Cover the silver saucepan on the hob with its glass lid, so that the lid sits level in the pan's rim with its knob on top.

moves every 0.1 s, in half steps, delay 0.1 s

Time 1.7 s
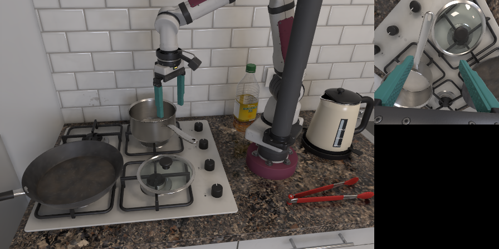C532 R491609432500600501438501421080

R486572432
R488576442
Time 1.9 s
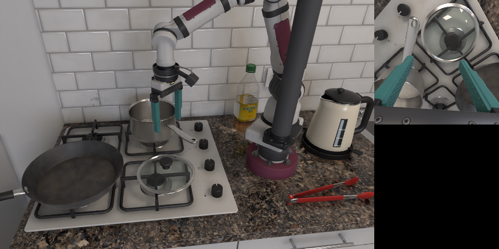C532 R489616425501600501438501421080

R489572455
R493560468
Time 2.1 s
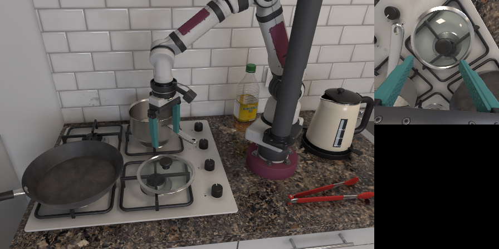C532 R488625419501600501438501421080

R497540482
R498518494
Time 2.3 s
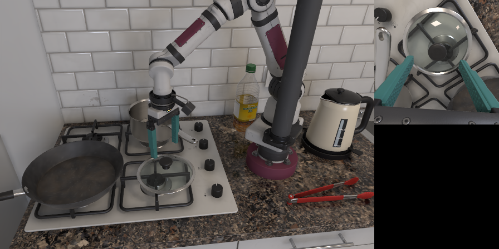C532 R487630416500600501438501421080

hold
hold
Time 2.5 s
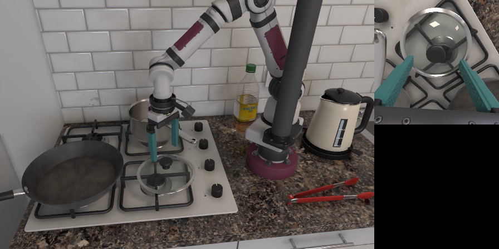C532 R487632416500600500438500421080

R500502500
R502518499
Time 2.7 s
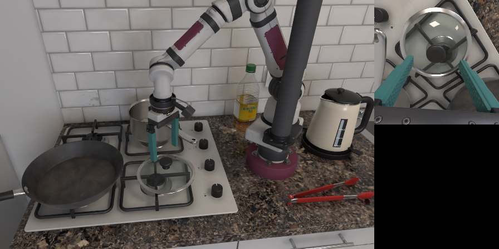C532 R487632416500600500438500421080

R503536501
R503544503
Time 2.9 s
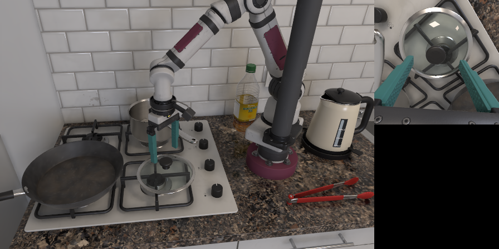C532 R487634416500600500438500421080

R503542501
R502534499
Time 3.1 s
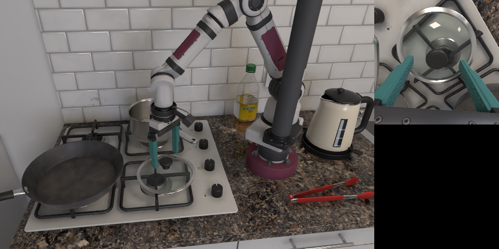C532 R487639416500600500438500421080

R500526500
R500514500
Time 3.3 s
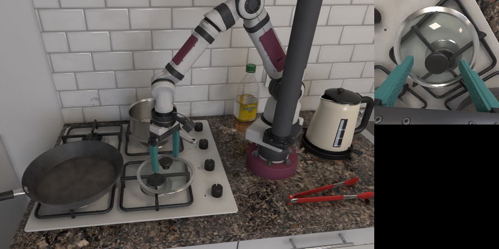C532 R488643416500600500438500421080

R500504500
hold
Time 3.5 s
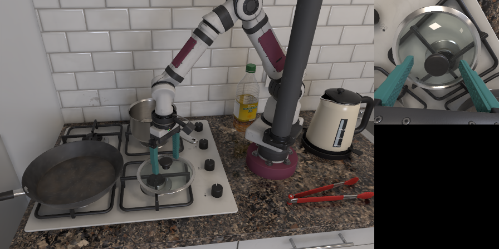C532 R488644416500600500438500421080

hold
R500500500500500500460
R500500500500500500460
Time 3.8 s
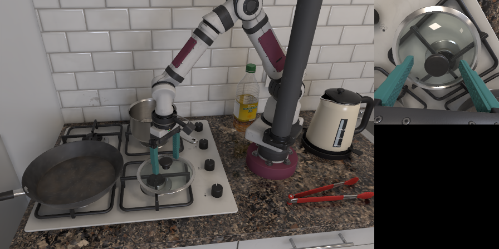C532 R488644416500600500438500421080

R500500500500500500460
R500500500500500500460
